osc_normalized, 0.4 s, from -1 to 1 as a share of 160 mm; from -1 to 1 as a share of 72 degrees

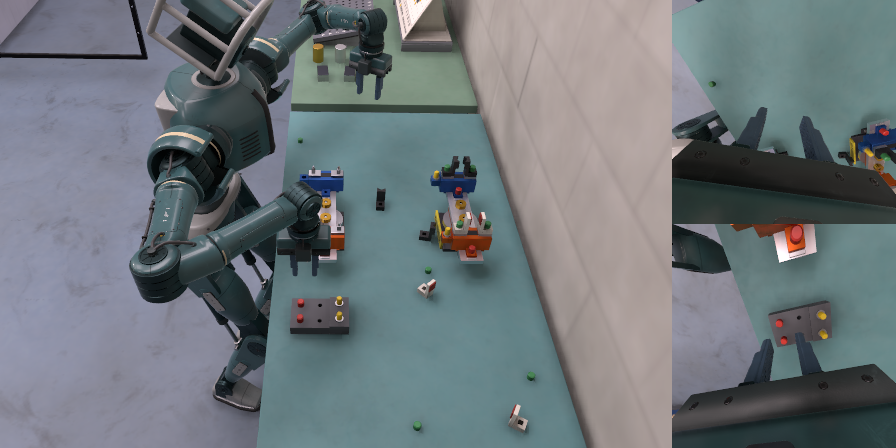R 327 -287 148, -1 1 -100, 97 25 0, 32. L 336 338 228, 1 -1 -100, 96 -28 1, 47. Base. Camera 581 -1073 1110, -16 69 -70, 97 24 2

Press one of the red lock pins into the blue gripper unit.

[0.001, -0.271, -0.352, 0.000, 0.000, 0.000, 0.42, 0.000, 0.000, 0.000, 0.000, 0.000, 0.000, 0.15, 0.000, 0.000, 0.000]
